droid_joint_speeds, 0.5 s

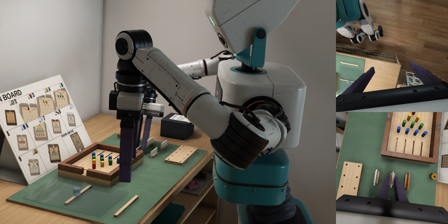R joints 79 92 -92 100 -78 71 -66, 376 -469 37, 9 24 -97, 94 -34 0, 17. L joints 122 72 -90 110 -69 115 -137, 359 361 289, 0 0 -100, 0 100 0, 128. Torso joints 330. Base. Camera 280 1494 733, 0 -96 -27, -100 -2 7

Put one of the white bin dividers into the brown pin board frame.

[0.00, 0.00, 0.00, 0.00, 0.00, 0.00, 0.00, 1.00, 0.00, 0.00, 0.00, 0.00, 0.00, 0.00, 0.00, 0.00, 0.000, 0.000, 0.000, 0.000]
